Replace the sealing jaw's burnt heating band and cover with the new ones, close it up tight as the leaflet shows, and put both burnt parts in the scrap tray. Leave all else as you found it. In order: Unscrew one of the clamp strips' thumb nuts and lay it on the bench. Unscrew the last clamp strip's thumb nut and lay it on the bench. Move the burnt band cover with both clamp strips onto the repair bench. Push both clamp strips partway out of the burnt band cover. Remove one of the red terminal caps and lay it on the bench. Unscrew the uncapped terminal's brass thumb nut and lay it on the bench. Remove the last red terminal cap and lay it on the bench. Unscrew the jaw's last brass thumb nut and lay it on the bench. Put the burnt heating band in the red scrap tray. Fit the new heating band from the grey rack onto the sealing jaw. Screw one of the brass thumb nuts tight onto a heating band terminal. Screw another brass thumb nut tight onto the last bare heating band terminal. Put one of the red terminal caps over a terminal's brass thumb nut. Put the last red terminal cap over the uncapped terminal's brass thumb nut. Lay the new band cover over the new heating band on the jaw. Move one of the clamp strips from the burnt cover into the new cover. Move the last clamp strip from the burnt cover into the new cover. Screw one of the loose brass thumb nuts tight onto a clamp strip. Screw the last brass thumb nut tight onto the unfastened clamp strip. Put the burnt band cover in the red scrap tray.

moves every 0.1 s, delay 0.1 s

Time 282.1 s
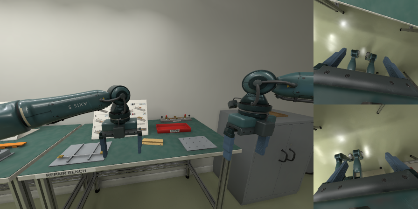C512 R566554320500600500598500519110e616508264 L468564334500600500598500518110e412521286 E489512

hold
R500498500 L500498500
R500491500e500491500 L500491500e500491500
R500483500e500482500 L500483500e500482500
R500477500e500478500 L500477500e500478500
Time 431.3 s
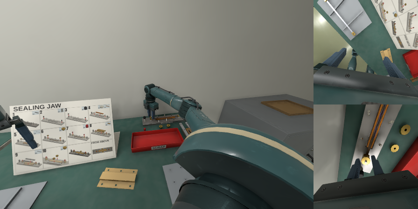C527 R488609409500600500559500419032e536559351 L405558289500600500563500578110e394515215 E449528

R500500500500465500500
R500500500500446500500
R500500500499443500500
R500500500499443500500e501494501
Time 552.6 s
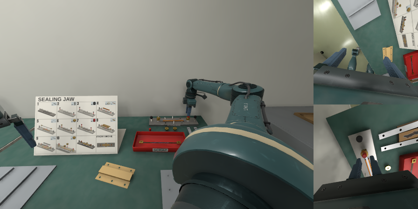C527 R551599406499600500498500400026e578537336 L405557289500600500563500578110e394515215 E449528

R448495483500492500500
R445499482500492500500
R445502482500491500500
R445505483500491500500
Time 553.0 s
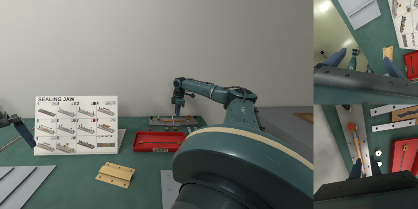C527 R529596398500600500511500401026e575544339 L405557289500600500563500578110e394515215 E449528

R445507483500492500500
R445509483500492500500
R447513482500491500500
R453517484500492500500
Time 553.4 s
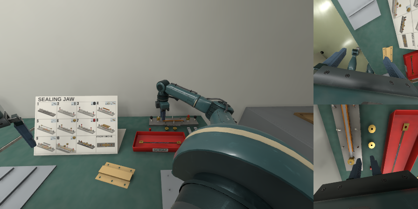C527 R505599390500600500524500403026e562559344 L405557289500600500563500578110e394515215 E449528

R462519488500493501500
R476519492500495501500
R488517496500496500500
R496510499
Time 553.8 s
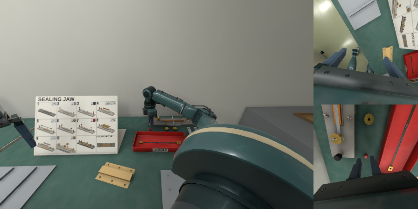C527 R488606385500600500534500406026e551568346 L405557289500600500563500578110e394515215 E449528

R499504499
hold
hold
R500507501
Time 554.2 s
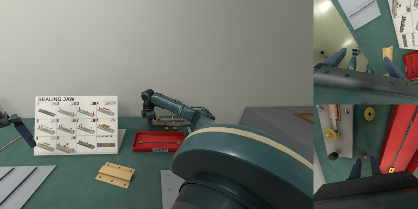C527 R487609384500600500535500406026e550569346 L405557289500600500563500578110e394515215 E449528

R500514502499500501500
R500516501
R501513500
R501508500
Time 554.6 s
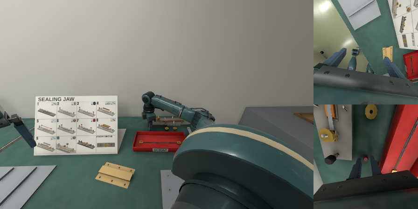C527 R487614385499600499535500406026e550570345 L405557289500600500563500578110e394515215 E449528

R500504501
hold
hold
R500500500500500500481
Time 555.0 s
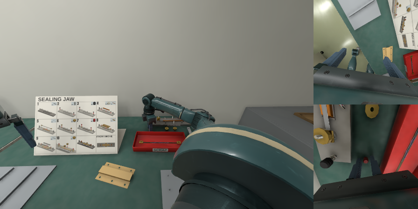C527 R487616385499600500535500406026e550571345 L405557289500600500563500578110e394515215 E449528

hold
hold
hold
hold
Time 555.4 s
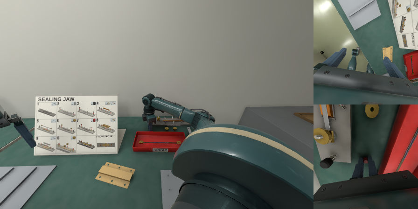C527 R487616385499600500535500406014e550571345 L405557289500600500563500578110e394515215 E449528

hold
R500493500
R501485501e501492503
R504476506
R509470513
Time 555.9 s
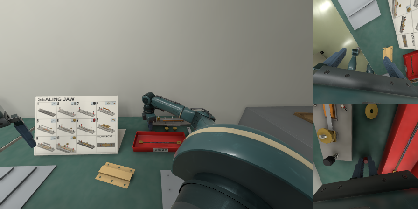C527 R487613385499600500535500406014e551569346 L405557289500600500563500578110e394515215 E449528

R516469523
R522473532500500499500
R523482533
R521491530
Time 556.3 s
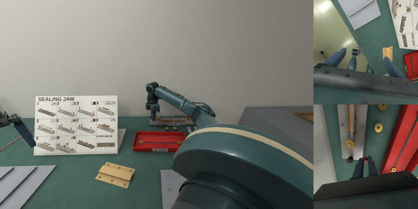C527 R494600395500600499535500407014e549564348 L405557289500600500563500578110e394514215 E449528

R515500522
R509506513
R504505506
hold
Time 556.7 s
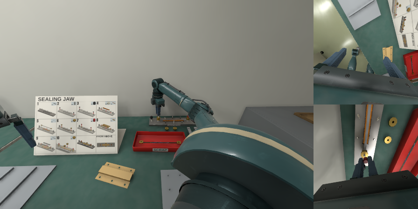C527 R501599405500600499536499407014e547562349 L405557289500600500563500578110e394514215 E449528

hold
R500504500
R500507500501500500500
R500508500
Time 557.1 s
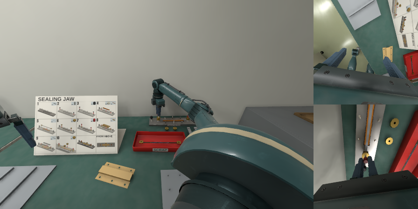C527 R501600405500600500536500407014e547562349 L405557289500600500563500578110e394515215 E449528

R500507500
hold
hold
hold
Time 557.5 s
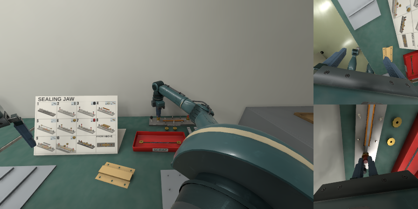C527 R501603405500600501536501407014e548563348 L405557289500600500563500578110e394514215 E449528

R500504500
R500507500
R500507500
R500507500
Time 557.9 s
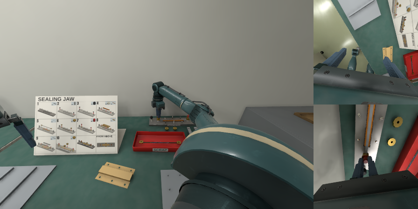C527 R501604405500600501535501407014e548564348 L405557289500600500563500578110e394514215 E449528

R500508500
hold
hold
R500503500
R500499500
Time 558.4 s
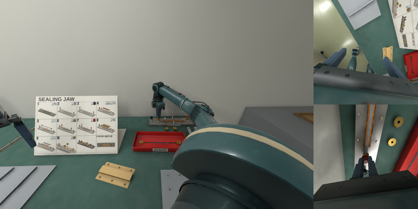C527 R501604406500600501535501406014e548564348 L405557289500600500563500578110e394515215 E449528

R500498500
hold
hold
hold
R500498500500500500512
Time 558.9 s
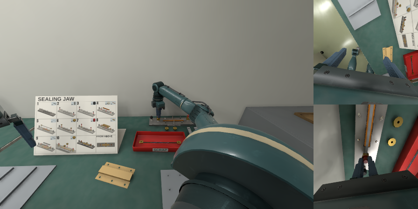C527 R501604405500600500535500407014e548564348 L405557289500600500563500578110e394514215 E449528

hold
hold
hold
hold
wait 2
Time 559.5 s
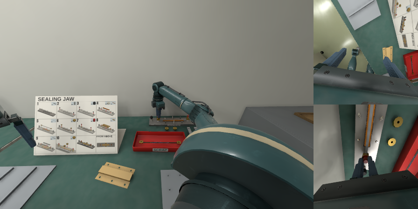C527 R501604405500600500536500407018e548564348 L405557289500600500563500578110e394514215 E449528

hold
hold
hold
R498494496500494500514
R494487490500487500500
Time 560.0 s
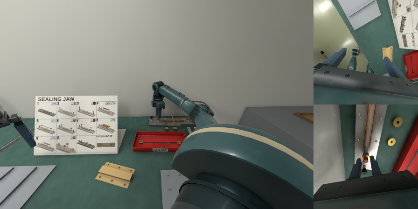C527 R501604405500600500535500407026e548563348 L405557289500600500563500578110e394515215 E449528

R488484478500479500500
R481486466500472500500
R476490457499466500500e508498498
R473493451499462500500e505498499
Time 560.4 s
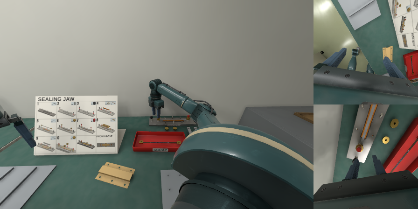C527 R496598396500600501562501422040e551563348 L405557289500600500563500578110e394514215 E449528

R473496448499460500500e503496500
R473499447499460500500e498498501
R473501448499460500500e492502502
R472502448499460500500e488502503
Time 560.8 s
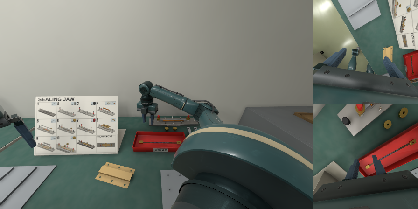C527 R484596373500600501596500471040e552562348 L405557289500600500563500578110e394515215 E449528

R471503448499460500500e482502504
R471505448499460500500e477499505
R470507448499460500500e473500505
R470507450499460500500e468501504
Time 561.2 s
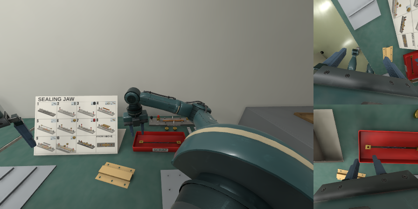C527 R472597350500600501595500532040e544562349 L405557289500600500563500578110e394515215 E449528

R470509451499460500500e464504502
R469512453499461500500e460503500
R471514458499465500500e462503498
R475515465499469500500e466506495
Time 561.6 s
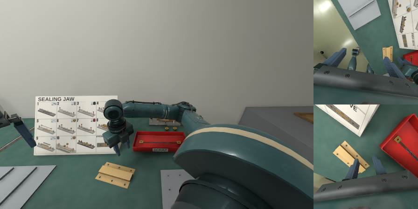C527 R458601328500600501559500581040e528563350 L405557289500600500563500578110e394514215 E449528

R483516476499477500500
R491514487500485500500
R496508495500492501500
hold
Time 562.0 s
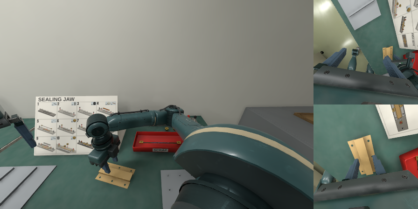C527 R451608317501600500525499597040e517566348 L405557289500600500563500578110e394515215 E449528

hold
hold
hold
R500505499
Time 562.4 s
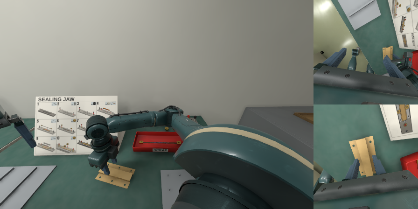C527 R450609317499600500523500597040e518566348 L405557289500600500563500578110e394515215 E449528

R499510499
R499512499500500499500
R499512499
R500511499
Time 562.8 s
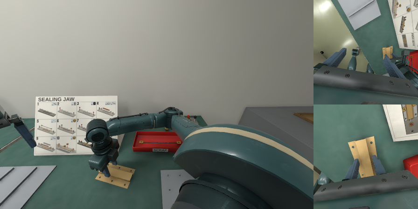C527 R450613316500600500523500597040e517568348 L405557289500600500563500578110e394515215 E449528

R500509499
R500505500
R500503500
hold
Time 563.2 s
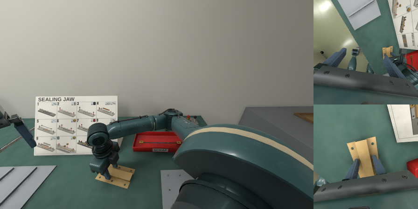C527 R450616316500600500523500597040e518570347 L405557289500600500563500578110e394515215 E449528

hold
R500500500500500500482
hold
hold
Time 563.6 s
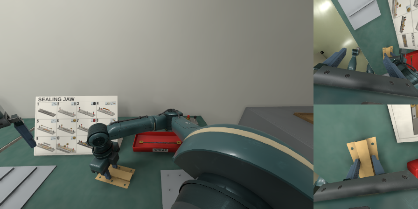C527 R450617316500600500523500597032e518570347 L405557289500600500563500578110e394515215 E449528

hold
hold
hold
R502493501
R507486502
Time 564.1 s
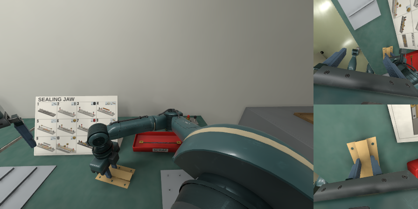C527 R450616316500600500523500597028e518570347 L405557289500600500563500578110e394515215 E449528

R518481507500498500500
R530480513500497500500
R540482519499497500500
R546484525499497500500
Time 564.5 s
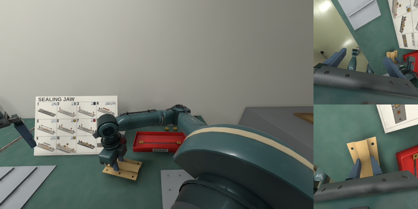C527 R460608320500600500520500598028e526566349 L405557289500600500563500578110e394515215 E449528

R547487530500496500500
R545490533500496499500
R543492536500497499500
R540493539500497500500
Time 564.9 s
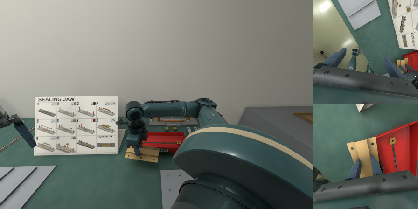C527 R480603334500600500515500599028e551557349 L405557289500600500563500578110e394515215 E449528

R538495542500496500500
R536496544500496499500
R534496545501497499500
R533498547501497500500
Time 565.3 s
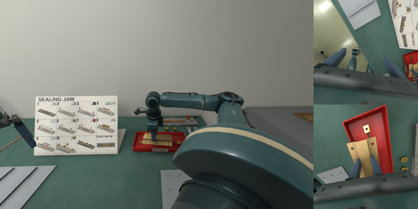C527 R497600353500600500509500600028e570548342 L405557289500600500563500578110e394515215 E449528

R532499547500496500500
R531500547501496500500
R531501548501496500500
R530503547501496500500
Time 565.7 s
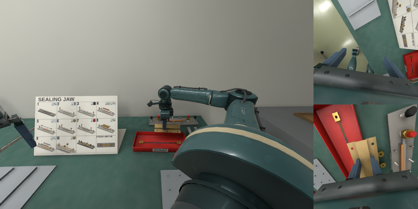C527 R511600375499600500504500600028e577543338 L405557289500600500563500578110e394515215 E449528

R527505542501497500500
R524507536501497499500
R517509525
R509509515500499500500
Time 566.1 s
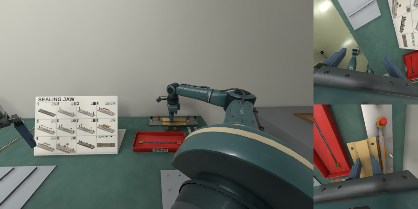C527 R523603392500600501499499600028e576543338 L405557289500600500563500578110e394515215 E449528

R503506507500499500500
hold
hold
hold
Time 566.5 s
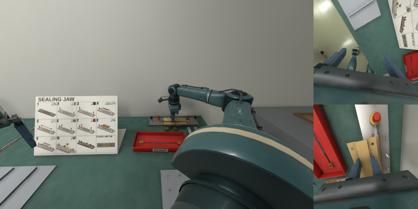C527 R524605395499600501498499600028e575544339 L405557289500600500563500578110e394515215 E449528

R500500506
R499500513
R498501519
R498502522
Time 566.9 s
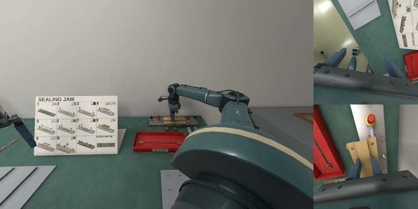C527 R524605399499600500498500600028e573546340 L405557289500600500563500578110e394515215 E449528

R499502518
R499501512
hold
R500500501
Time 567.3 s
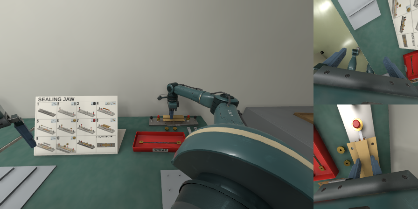C527 R523606406499600500498500600028e567550344 L405557289500600500563500578110e394515215 E449528

hold
hold
R501501500
R501502501501499500500
R500504501
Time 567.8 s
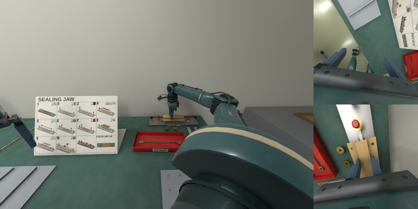C527 R524606406499600501498499600028e567550344 L405557289500600500563500578110e394515215 E449528

R500505500
R500504500
R500501500
hold
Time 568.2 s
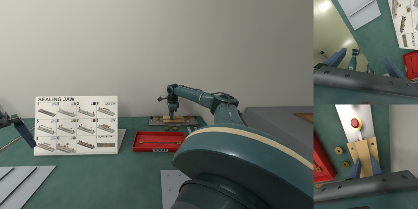C527 R524608406499600502497498600028e567550343 L405557289500600500563500578110e394515215 E449528

hold
R500504500
R500507500
R500509500
R500508500
R500506500
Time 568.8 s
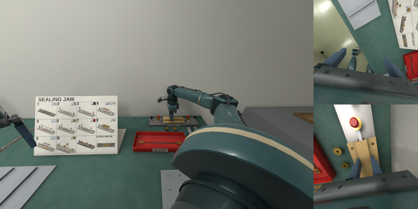C527 R524610406499600501497498600028e567551344 L405557289500600500563500578110e394515215 E449528

R500504500
R500503500
R500502500
hold
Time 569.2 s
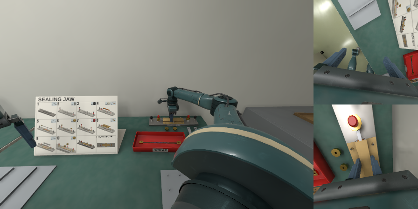C527 R524612406499600502497498600028e567551344 L405557289500600500563500578110e394515215 E449528

hold
R500501500500500500510
hold
hold
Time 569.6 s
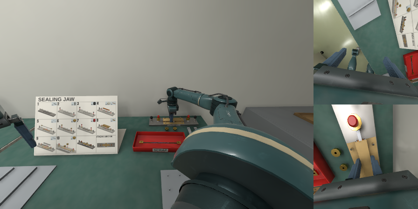C527 R524613406500600501497499600034e566551344 L405557289500600500563500578110e394515215 E449528

hold
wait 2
R500491500
R500481500500502500490
R503473496500512500500
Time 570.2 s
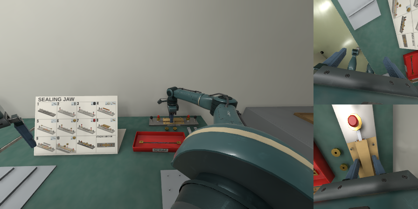C527 R524611406500600501497499600038e567551344 L405557289500600500563500578110e394515215 E449528

R509471490500524500500
R523476478500539501500
R536486466500550501500e542472472
R542498459499555500500e543472464
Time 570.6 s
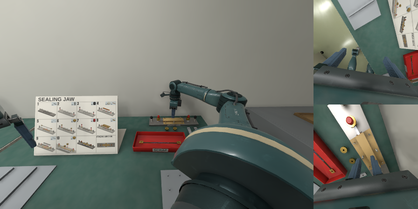C527 R529600401500600502533498594028e574545340 L405557289500600500563500578110e394515215 E449528

R541509457499556500500
R536519461499553501500
R531525468499548501500
R520523480499536500500
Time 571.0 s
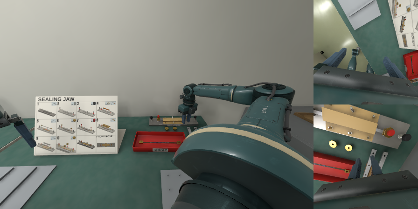C527 R546603383500600501592499539028e590532324 L405557289500600500563500578110e394515215 E449528

R510519490499523500500
R503511496500512500500
R501504499
hold
